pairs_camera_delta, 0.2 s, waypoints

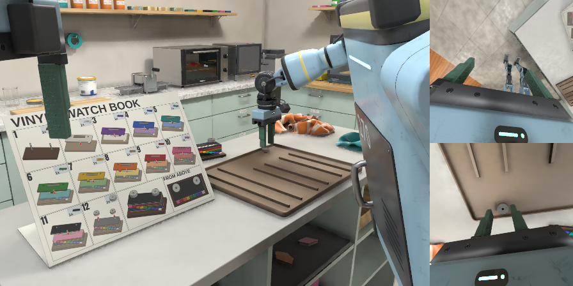R 181 -3 1292, 4 95 30, -66 25 -71, 38. L -170 1 323, 2 95 30, 19 -30 94, 110. Base. Camera 434, 0 -95 -30

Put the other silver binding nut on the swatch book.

R: position x=-4 y=+3 z=+2 rotation rx=+0.0 ry=-0.5 rz=+1.3 | L: position x=+4 y=+3 z=+0 rotation rx=+0.5 ry=-0.3 rz=+1.0 | base forward=+0 left=+0 turn_left=+0.0
